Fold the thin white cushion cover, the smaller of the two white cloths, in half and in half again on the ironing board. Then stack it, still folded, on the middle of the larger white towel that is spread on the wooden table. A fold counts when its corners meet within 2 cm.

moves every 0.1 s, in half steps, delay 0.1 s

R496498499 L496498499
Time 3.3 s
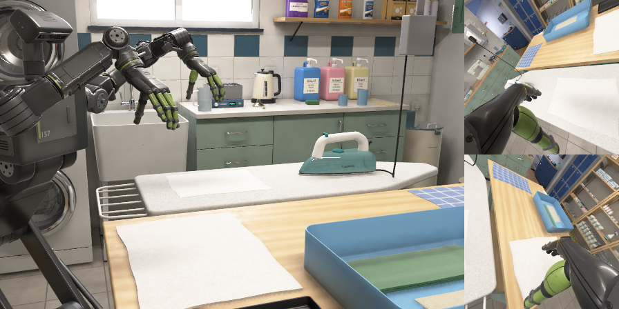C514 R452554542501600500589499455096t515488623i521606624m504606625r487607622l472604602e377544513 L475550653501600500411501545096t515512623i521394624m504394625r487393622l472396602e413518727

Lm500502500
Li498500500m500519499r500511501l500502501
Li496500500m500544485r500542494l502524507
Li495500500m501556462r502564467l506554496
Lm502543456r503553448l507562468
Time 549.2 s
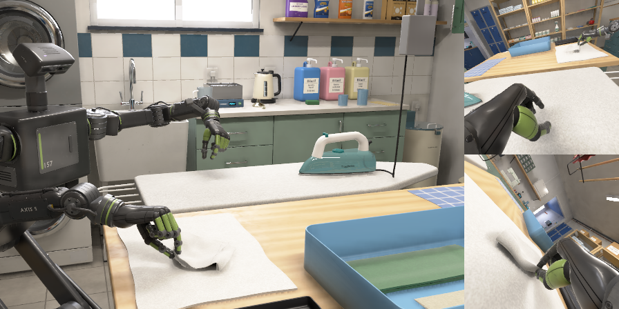C514 R471610474556578474582444509000t514539623i517553624m507545563r490543556l478542551e351596498 L481600644476589461436515575017t515476624i515431625m506457574r490460566l479461560e424580730

R496498499
hold
hold
R496496501i504481491
R494494501t503514494i502487494m500500502r500499502l500499501
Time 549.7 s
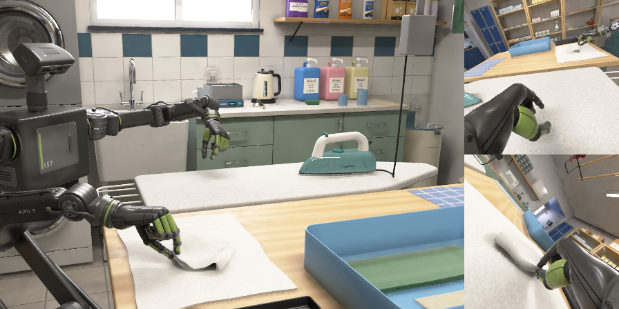C514 R471610474556579477582444508000t514539623i517553624m507545563r490543556l478542551e351596498 L481600644476589461436515575017t515476624i515431625m506457574r490460566l479461560e424580730

R492492500t502499500i500502500m500497504r500496504l501497503
R492492498t501492501i499510501m499499509r500498508l501498507
R492490498t501483502i498519502m499499508r500499507
R490488498502500500500t500482501i498518501r500500505
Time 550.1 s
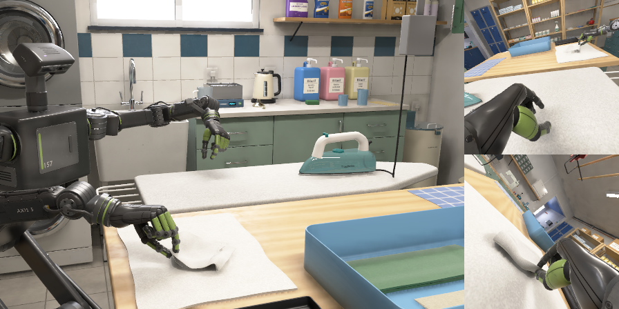C514 R470609474556579477582444508000t515537623i516556624m507543568r490540560l479539554e350596498 L481600644476589461436515575017t515476624i515431625m506457574r490460566l479461560e424580730

R485480495507500503500t500489501i499510501m500500502l500500502
R481472492513500509500t500497500i500502500m500500502r500500502
R481464490516500511500r500500501
R485464493518500514500
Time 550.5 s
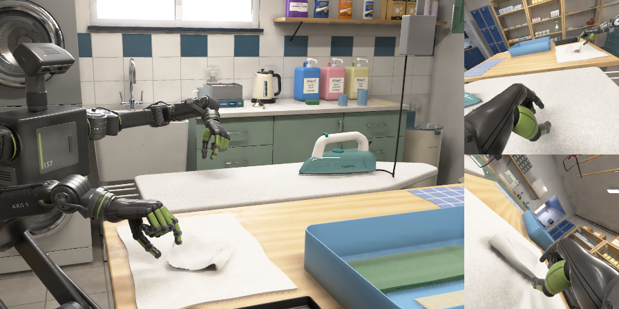C514 R467605473554582481584446505022t515521625i515572626m506543573r490540565l478539559e349593497 L481600644476589461436515575017t515476624i515431625m506457574r490460566l479461560e424580730

R490462498522502514500
R494462501523504517500
R500462502525506519500
R505466505527506519500
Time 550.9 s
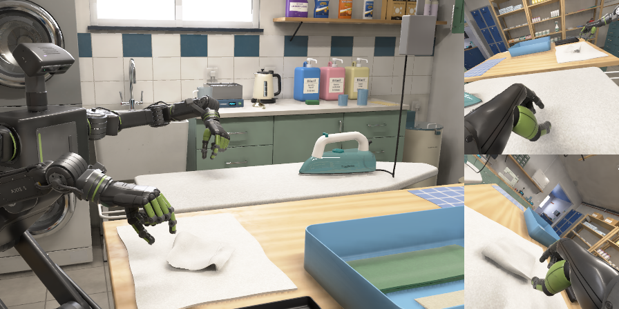C514 R465598472544589493589456496020t515522625i515572625m506543574r490540566l478539559e353587497 L481600644476589461436515575017t515476624i515431625m506457574r490460566l479461560e424580730

R507470507525504517500
R507474507520504514500
R503484505
R500494502502502502500
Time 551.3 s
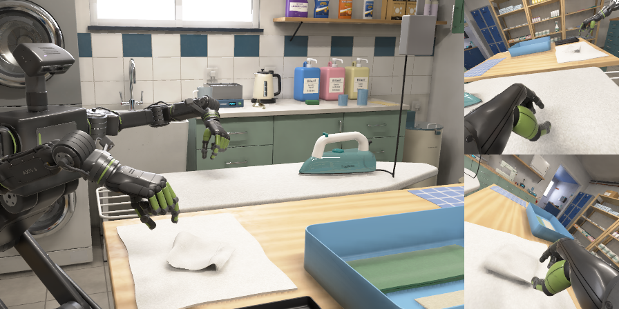C514 R466592474532594509594469486020t515522625i515572625m506543574r490540566l478539559e363578502 L481600644476589461436515575017t515476624i515431625m506457574r490460566l479461560e424580730

hold
hold
R498498500
Rt515506500i500508500m500502504r500500501
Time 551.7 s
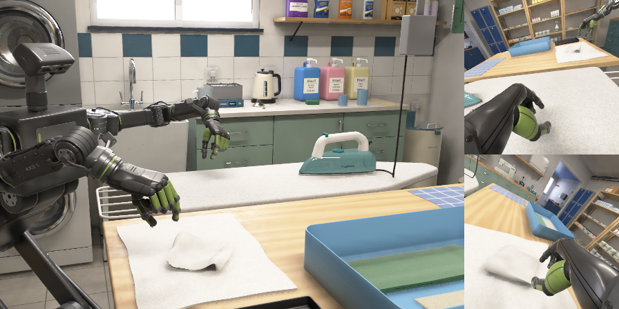C514 R466591474531595509594470484020t515522625i515572625m506543574r490540566l478539559e364578502 L481600644476589461436515575017t515476624i515431625m506457574r490460566l479461560e424580730

Rt539525493i502535496m499511532r500500517l501498505
Rt551545478i504555485m497554551r496527548l497507529
Rt538560461i507556476m497598530r492578547l487542544
Rt504561455i509536478m500599496r492598517l479577525
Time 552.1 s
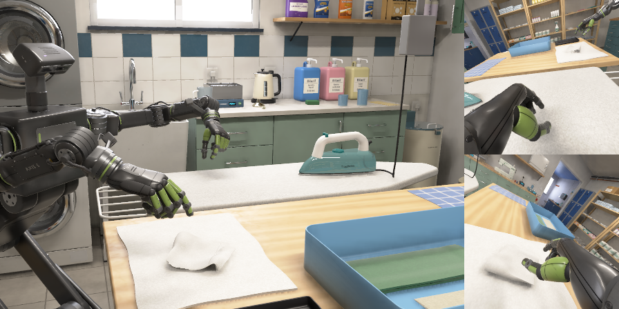C514 R466591474531595509594470484026t561552614i517614618m504570620r488548601l481540577e364578502 L481600644476589461436515575017t515476624i515431625m506457574r490460566l479461560e424580730

Rt488542467i508518486r496576488l483575498
Rt490518485i504505496m501512492l494537490
Rt496502499i499493507r501510492l499511493
Rt498485511i491462525m499457520r501482511l501494505
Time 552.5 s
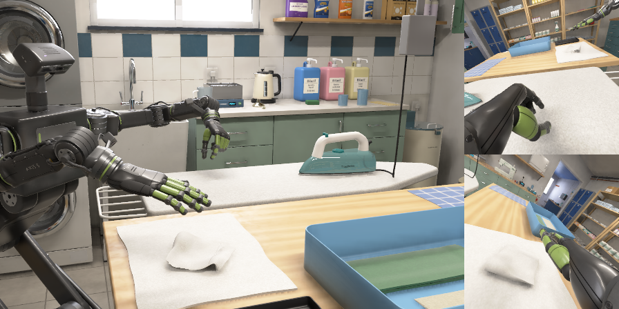C514 R466591474531595509594470485028t559602575i526640601m504648608r482639603l459615592e364578502 L481600644476589461436515575017t515476624i515431625m506457574r490460566l479461560e424580730

Rt488471514i491430527m500413502r504430513l506464512
Rt476459508i494424516m502406467r507404480l515430494
Rt468456495i499443502m503438449r506424454l517433466
Rt475468493i501473496r504467452l507460460
